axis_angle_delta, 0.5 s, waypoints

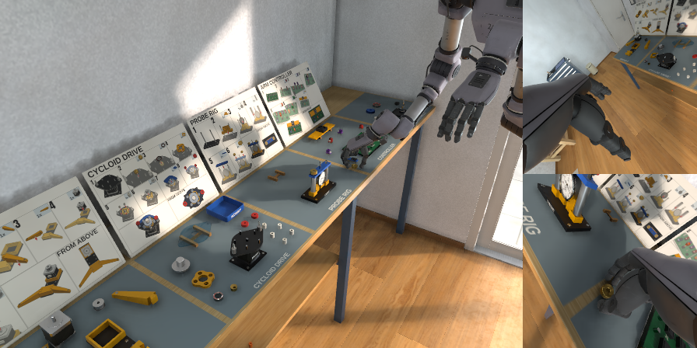R 235 -416 16, 0 0 -100, 67 -74 0, 38, tips 15 20 124, 23 73 125, 5 74 125, -11 40 66, -27 38 59. L 510 96 453, 0 0 -100, -100 0 0, 96, tips 15 12 123, 26 -105 124, 5 -106 125, -16 -106 122, -40 -102 103. Base. Camera 1461 536 911, -52 -67 -52, -78 63 -3

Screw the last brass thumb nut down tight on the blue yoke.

right position: 0.0 0.0 0.0; gripper: 2.3; thumb: 0.0 0.8 0.0; index: 0.0 -0.9 0.0; middle: 0.0 -0.9 0.0; ring: 0.0 0.0 0.0; little: 0.0 0.1 0.0
left position: 0.0 0.0 0.0
base: 0.0 0.0 0.0
